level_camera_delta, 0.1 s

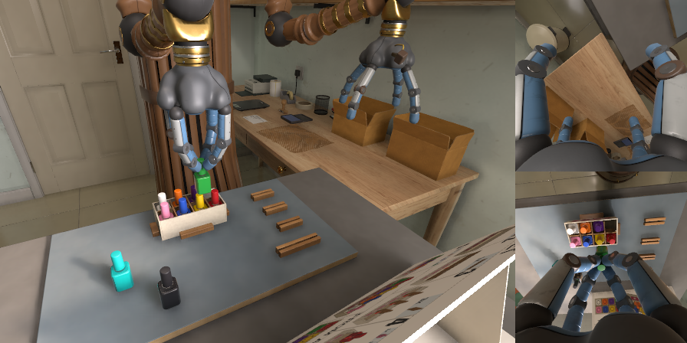R -108 259 509, 0 100 -1, 93 0 -38, 11, tips 0 -15 179, 16 0 179, 0 16 180, -15 0 180. L 335 227 793, 0 100 -1, -79 -1 -61, 195, tips 0 110 179, 110 0 179, 0 -110 179, -110 0 179. Camera 445, 1 49 87, 100 -2 0

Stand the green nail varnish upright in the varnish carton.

R501501530501493500489t500508495i490500495m498488494r512499494 L500500500
